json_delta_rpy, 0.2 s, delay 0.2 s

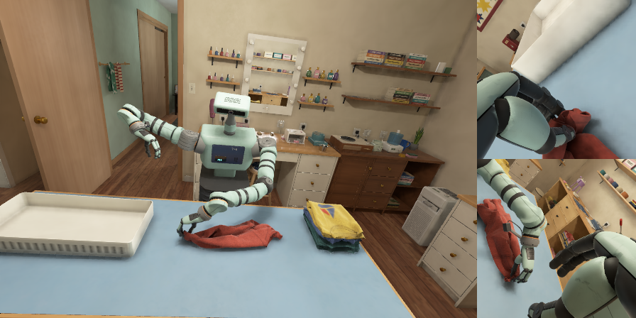R 406 -344 1112, 15 19 -97, 62 75 25, 44, tips 12 11 104, 18 68 106, 3 68 105. L 576 -179 838, 4 -17 -98, -21 96 -18, 6, tips 13 -31 104, 18 -50 105, 3 -50 105. Base. Camera 1281 -91 1514, -91 12 -41, 8 99 11

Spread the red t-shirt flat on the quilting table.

{"left": {"position": {"x": -0.1, "y": 0.2, "z": -0.5}, "grip": 0.26, "thumb": {"thumb_x": 0.2, "thumb_y": 1.6, "thumb_z": -0.2}, "index": {"index_x": 0.0, "index_y": -2.3, "index_z": 0.0}, "middle": {"middle_x": 0.0, "middle_y": -2.7, "middle_z": -0.1}}}
